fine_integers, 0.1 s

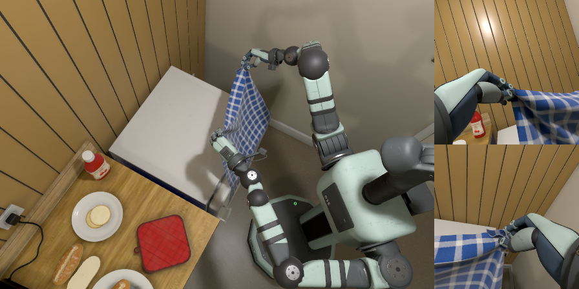R 231 -630 334, 58 5 -82, 32 -93 17, 0, tips 12 37 103, 18 48 105, 3 48 105, -11 44 103. L 425 -353 390, -2 -83 -55, -63 44 -64, 0, tips 12 -40 104, 21 -44 106, 4 -37 104, -11 -38 102. Camera 609 90 1417, -15 -36 -92, -96 28 5
23076,-62957,33358,28773,5609,9256,0,1193,3651,10289,1771,4845,10474,308,4780,10492,-1099,4400,10258,42535,-35333,39008,8258,-23644,12618,0,1239,-3981,10427,2098,-4369,10602,394,-3669,10355,-1072,-3802,10246

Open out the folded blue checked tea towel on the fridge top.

26288,-64640,32537,28310,6437,9576,0,1474,5012,9702,1701,3869,10090,349,4270,10249,-1098,4407,10167,44778,-36324,38017,9080,-23347,13015,52,1487,-5755,9641,1573,-2823,9943,397,-3396,10197,-1070,-3876,10244
